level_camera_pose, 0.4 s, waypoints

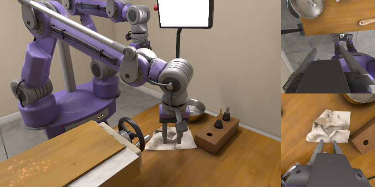R 78 382 440, 1 98 21, 100 0 -5, 33. L -9 256 731, 0 100 0, -74 0 -67, 80. Camera 420, -3 43 90, 100 6 0
R520595360501598521600500495033 L498564433500600500426500433080

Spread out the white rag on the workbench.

R520601361501598521600500494033
